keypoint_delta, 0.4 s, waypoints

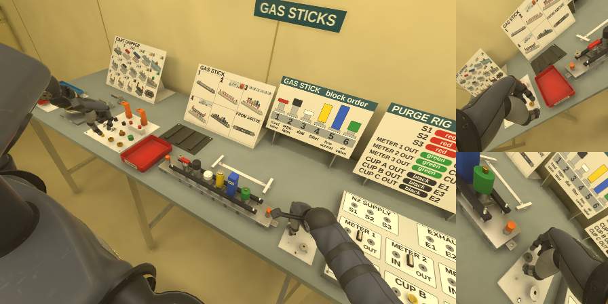R 262 650 384, 0 100 0, 19 0 98, 21, tips 15 22 125, 15 71 126, 6 44 74, -10 40 66, -22 39 60. L -399 485 629, 0 100 0, -51 0 -86, 8, tips 15 -30 124, 15 -64 125, 6 -43 74, -10 -40 66, -22 -39 59. Base. Camera 1520, 5 66 75, 100 -8 0

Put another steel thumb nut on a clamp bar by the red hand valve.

R500510499502499505500499496t500500500i500500500m500500500r500500500l500500499 L500500500t500500500i500500500m500500501r500500500l500500500 B500500500
